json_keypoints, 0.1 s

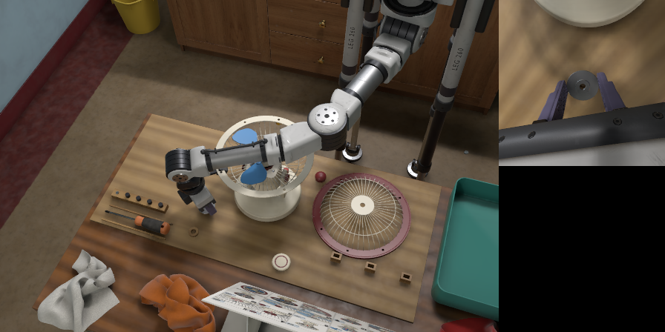R 753 -378 44, -14 10 -98, 60 80 0, 45. Base. Camera 1351 94 1297, -49 -27 -83, -37 93 -8
{"arm": {"points": [769.7, -390.8, 161.9, 733.1, -404.6, 43.9, 772.4, -352.4, 43.6]}, "base": [0.0, 0.0, 0.000]}

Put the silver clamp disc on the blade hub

{"arm": {"points": [774.8, -397.5, 202.9, 741.4, -408.2, 84.8, 773.9, -363.1, 84.6]}, "base": [0.0, -0.2, 0.000]}
